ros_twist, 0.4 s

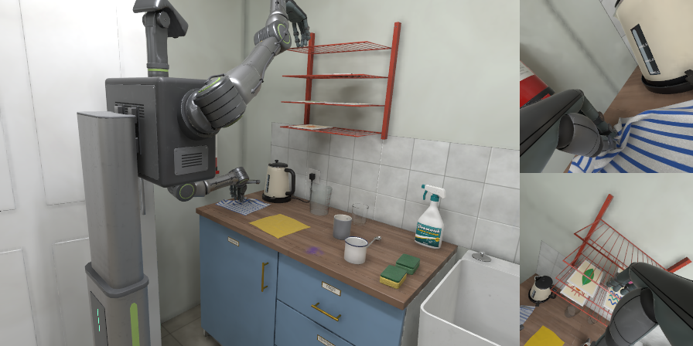R 710 35 1714, 0 0 -100, 100 0 0, 114, tips 18 -13 147, 25 124 148, 5 125 149, -15 125 145, -33 123 122. L 752 381 898, 17 22 -96, -60 -75 -28, 0, tips 18 -48 150, 26 -62 150, 5 -60 150, -15 -58 145, -33 -59 130. Camera -463 -955 1497, 69 68 -24, 70 -71 3

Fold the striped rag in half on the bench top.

right_twist: {linear: {x: -0.001, y: -0.001, z: 0.001}, angular: {x: 0.00, y: 0.00, z: 0.00}}
right_gripper: {position: 0.114}
right_thumb: {thumb_x: 0.000, thumb_y: 0.000, thumb_z: 0.000}
right_index: {index_x: 0.000, index_y: 0.000, index_z: 0.000}
right_middle: {middle_x: 0.000, middle_y: 0.000, middle_z: 0.000}
right_ring: {ring_x: 0.000, ring_y: 0.000, ring_z: 0.000}
right_little: {little_x: 0.000, little_y: 0.000, little_z: 0.000}
left_twist: {linear: {x: 0.099, y: 0.102, z: -0.009}, angular: {x: -0.30, y: 0.24, z: -0.12}}
left_gripper: {position: 0.000}
left_thumb: {thumb_x: 0.000, thumb_y: 0.000, thumb_z: 0.000}
left_index: {index_x: 0.000, index_y: 0.000, index_z: 0.000}
left_middle: {middle_x: 0.000, middle_y: 0.000, middle_z: 0.000}
left_ring: {ring_x: 0.000, ring_y: 0.000, ring_z: 0.000}
left_little: {little_x: 0.000, little_y: 0.000, little_z: 0.000}
